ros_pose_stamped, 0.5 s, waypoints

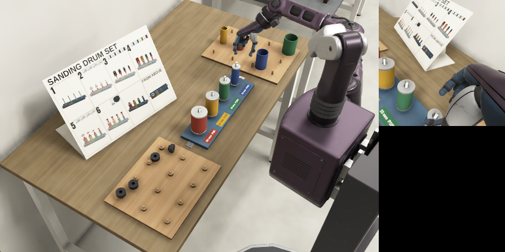R 511 -360 174, -17 34 -93, 87 50 2, 26, tips 13 13 104, 13 66 106, 5 37 62, -8 34 55, -18 34 49. Base. Camera -135 658 1107, 44 -50 -74, -75 -66 0
pose: {position: {x: 0.5107, y: -0.3599, z: 0.1745}, orientation: {x: -0.488, y: -0.851, z: -0.105, w: 0.161}}
gripper: {position: 0.0257}
thumb: {thumb_x: 0.0127, thumb_y: 0.0131, thumb_z: 0.1042}
index: {index_x: 0.0130, index_y: 0.0659, index_z: 0.1056}
middle: {middle_x: 0.0052, middle_y: 0.0368, middle_z: 0.0621}
ring: {ring_x: -0.0084, ring_y: 0.0336, ring_z: 0.0552}
little: {little_x: -0.0184, little_y: 0.0336, little_z: 0.0491}
base: {forward: 0.0000, left: 0.0000, turn_left: 0.000}

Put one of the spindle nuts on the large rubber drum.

pose: {position: {x: 0.5017, y: -0.3606, z: 0.1787}, orientation: {x: -0.489, y: -0.851, z: -0.108, w: 0.157}}
thumb: {thumb_x: 0.0129, thumb_y: 0.0132, thumb_z: 0.1042}
index: {index_x: 0.0130, index_y: 0.0660, index_z: 0.1056}
middle: {middle_x: 0.0052, middle_y: 0.0368, middle_z: 0.0622}
ring: {ring_x: -0.0084, ring_y: 0.0335, ring_z: 0.0552}
little: {little_x: -0.0181, little_y: 0.0339, little_z: 0.0486}
base: {forward: -0.0778, left: -0.0050, turn_left: -0.017}
